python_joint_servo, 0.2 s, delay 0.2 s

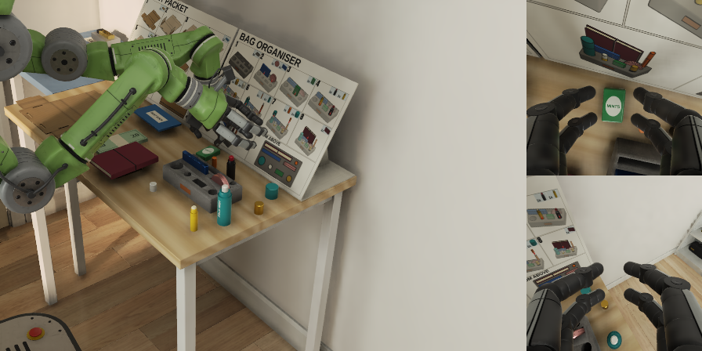R joints 0 -33 61 101 134 91 -99, 552 -274 228, 76 -31 -57, -38 -93 0, 23, tips 18 -20 146, 18 19 147, -18 20 146, -18 -20 146. L joints -21 23 47 29 137 111 -86, 629 23 60, 16 7 -98, 35 -94 -1, 43, tips 18 30 146, 18 -30 147, -18 -29 147, -18 30 147. Torso joints 634. Base. Camera -134 -1261 878, 50 69 -53, 83 -56 6
right.servo_j([-0.008, -0.580, 1.067, 1.762, 2.340, 1.588, -1.730])
right.gripper.move(0.023)
right.move_thumb(0.018, -0.020, 0.146)
right.move_index(0.018, 0.019, 0.147)
right.move_middle(-0.018, 0.020, 0.146)
right.move_ring(-0.018, -0.020, 0.146)
left.servo_j([-0.361, 0.396, 0.820, 0.500, 2.392, 1.934, -1.495])
left.gripper.move(0.043)
left.move_thumb(0.018, 0.030, 0.146)
left.move_index(0.018, -0.030, 0.147)
left.move_middle(-0.018, -0.029, 0.147)
left.move_ring(-0.018, 0.030, 0.147)
torso.move(0.634)
base.move(0.000, 0.000, 0.000)

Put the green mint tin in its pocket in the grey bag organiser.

right.servo_j([-0.007, -0.579, 1.067, 1.761, 2.340, 1.588, -1.730])
right.move_thumb(0.018, -0.019, 0.147)
left.servo_j([-0.347, 0.405, 0.758, 0.504, 2.458, 1.851, -1.518])
left.gripper.move(0.044)
left.move_thumb(0.018, 0.029, 0.146)
left.move_ring(-0.018, 0.029, 0.147)
